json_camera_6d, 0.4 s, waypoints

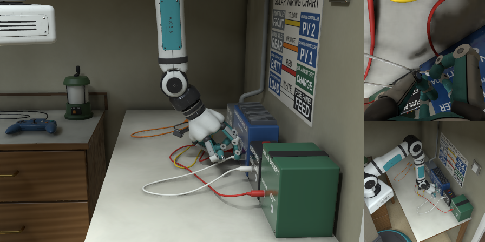R 124 97 1143, 57 78 25, 82 -56 -12, 40, tips 0 28 100, 26 -8 108, 17 24 149, -16 21 148, -25 -8 109. Base. Camera 456, 0 -96 -28
{"arm": {"position": [0.124, 0.097, 1.143], "rotation": [-0.046, -0.277, 0.960, 0.818, -0.562, -0.123], "gripper": 0.040, "thumb": [0.000, 0.028, 0.100], "index": [0.026, -0.008, 0.108], "middle": [0.017, 0.024, 0.149], "ring": [-0.016, 0.021, 0.148], "little": [-0.025, -0.008, 0.109]}, "base": [0.000, 0.000, 0.000]}

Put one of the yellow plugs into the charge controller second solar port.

{"arm": {"position": [0.122, 0.091, 1.141], "rotation": [-0.051, -0.277, 0.960, 0.818, -0.563, -0.119], "gripper": 0.041, "thumb": [0.000, 0.028, 0.100], "index": [0.026, -0.008, 0.108], "middle": [0.017, 0.023, 0.148], "ring": [-0.017, 0.022, 0.146], "little": [-0.025, -0.008, 0.109]}, "base": [0.000, 0.000, 0.000]}
